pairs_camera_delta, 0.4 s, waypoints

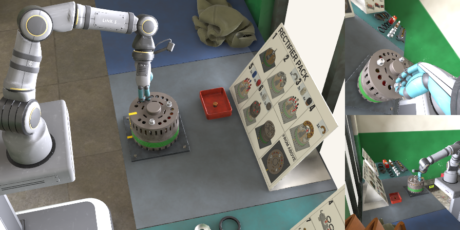R -81 -59 1557, 2 65 76, -16 75 -64, 4, tips 12 31 103, 21 48 105, 4 48 105. Base. Camera 1279, -2 -65 -76

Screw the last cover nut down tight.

position x=-1 y=+0 z=+0 rotation rx=+0.0 ry=+0.6 rz=+0.8 grip=-4 thumb thumb_x=+5 thumb_y=+13 thumb_z=-5 index index_x=-3 index_y=-6 index_z=-2 middle middle_x=+0 middle_y=-9 middle_z=-4 | base forward=+0 left=+0 turn_left=+0.0
